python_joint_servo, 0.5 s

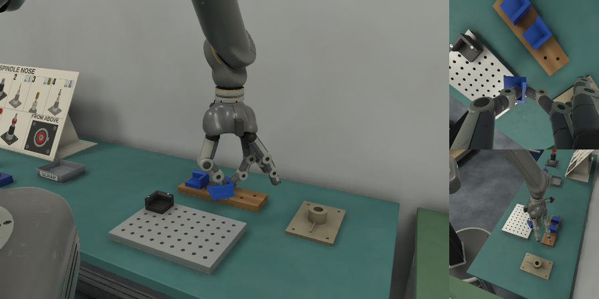R joints 43 41 4 99 -16 46 36, 496 -365 108, 1 0 -100, 8 -100 1, 3, tips 0 -16 175, 30 106 172, 0 10 177, -30 100 175. Torso joints 829. Base. Camera -211 -174 453, 91 -23 -35, -25 -97 1
arm.servo_j([0.749, 0.716, 0.067, 1.729, -0.278, 0.802, 0.635])
arm.gripper.move(0.003)
arm.move_thumb(0.000, -0.016, 0.175)
arm.move_index(0.030, 0.106, 0.172)
arm.move_middle(0.000, 0.010, 0.177)
arm.move_ring(-0.030, 0.100, 0.175)
torso.move(0.829)
base.move(0.000, 0.000, 0.000)

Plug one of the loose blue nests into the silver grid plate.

arm.servo_j([0.577, 0.549, -0.114, 2.091, -0.032, 0.593, 1.270])
arm.gripper.move(0.000)
arm.move_thumb(0.000, 0.010, 0.161)
arm.move_index(0.030, 0.108, 0.170)
arm.move_middle(0.000, -0.029, 0.152)
